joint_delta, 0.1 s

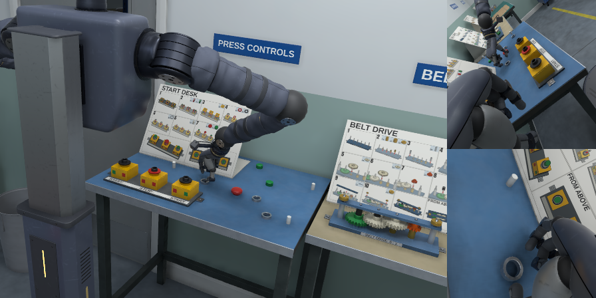R joints 58 54 -105 103 32 -24 38, 443 -177 21, 0 0 -100, 71 71 0, 29, tips 16 16 107, 16 78 107, 6 43 74, -10 40 66, -21 39 59. L joints 32 72 -48 86 129 -81 -102, 398 359 171, -5 -26 -97, 16 95 -26, 19, tips 15 -23 125, 15 -70 125, 6 -43 74, -10 -41 66, -22 -39 59. Torso joints 789. Camera -843 -676 700, 88 30 -38, 36 -93 8

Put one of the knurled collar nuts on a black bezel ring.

R497500502499496501501501t500500500i500500500m500500499r500500500l500500500 L500500500500500500500501t500500500i500501500m500500500r500500499l500500499
